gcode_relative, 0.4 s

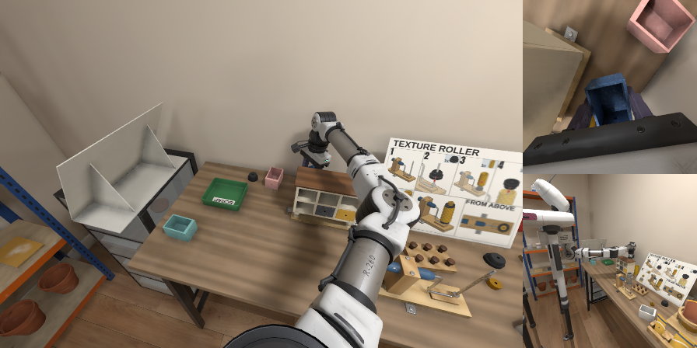R 887 -73 84, -4 6 -100, 80 60 0, 56. Base. Camera 254 14 613, 75 12 -65, 16 -99 0

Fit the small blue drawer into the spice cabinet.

G91 G1 X-14.9 Y-20.5 Z102.0 A0.0 B0.0 C0.0 S46.0
